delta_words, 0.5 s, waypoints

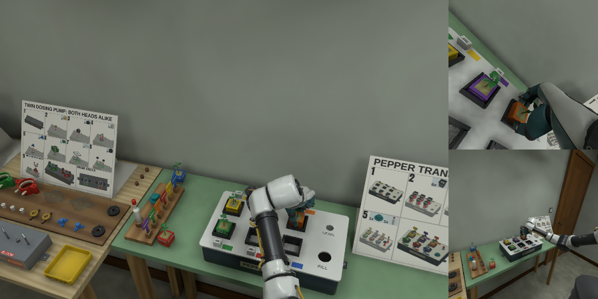R 166 880 769, 16 98 -6, 34 0 94, 34, tips 15 22 124, 24 71 125, 7 71 125, -10 42 56, -22 41 51. Base. Camera 997, -3 63 78, 100 6 0

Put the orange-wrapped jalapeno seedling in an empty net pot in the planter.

R right 1 down 4 tipaway 0 open 10t500495500i500506500m500506500r500499500l501499501
